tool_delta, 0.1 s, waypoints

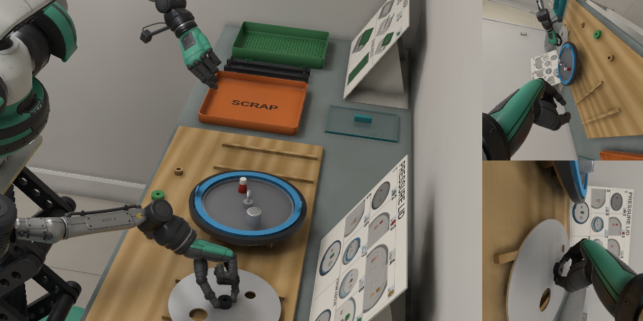R 34 1110 1192, 30 77 -57, 89 -1 46, 12, tips 15 27 124, 15 65 125, 7 44 65, -10 41 58, -22 41 52. L -12 934 1782, 64 77 2, -2 0 100, 7, tips 15 -31 124, 15 -63 125, 7 -43 74, -10 -40 66, -21 -39 59. Base. Camera 1149, 3 55 84, 100 -6 0

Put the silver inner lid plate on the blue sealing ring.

R495499493502500500488t502517495i503483494m500500498r500500499l500500500 L500500500500500499501t500500500i500500500m500500500r500500499l499499499 B500501500
